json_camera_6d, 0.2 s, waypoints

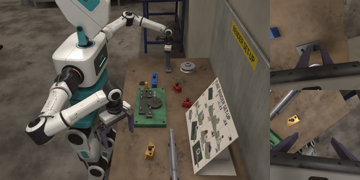R -71 210 1104, 6 79 61, -78 42 -47, 128. L 252 -205 1895, 6 80 60, 20 -60 77, 36. Base. Camera 1038, -6 -79 -60
{"right": {"position": [-0.071, 0.210, 1.104], "rotation": [0.628, 0.444, -0.640, -0.776, 0.417, -0.473], "gripper": 0.128}, "left": {"position": [0.252, -0.205, 1.895], "rotation": [-0.977, -0.080, 0.195, 0.204, -0.601, 0.773], "gripper": 0.036}, "base": [0.000, 0.000, 0.000]}

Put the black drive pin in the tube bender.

{"right": {"position": [-0.071, 0.210, 1.104], "rotation": [0.628, 0.446, -0.638, -0.776, 0.417, -0.472], "gripper": 0.128}, "left": {"position": [0.252, -0.203, 1.896], "rotation": [-0.977, -0.079, 0.197, 0.204, -0.601, 0.772], "gripper": 0.036}, "base": [0.000, 0.000, 0.000]}
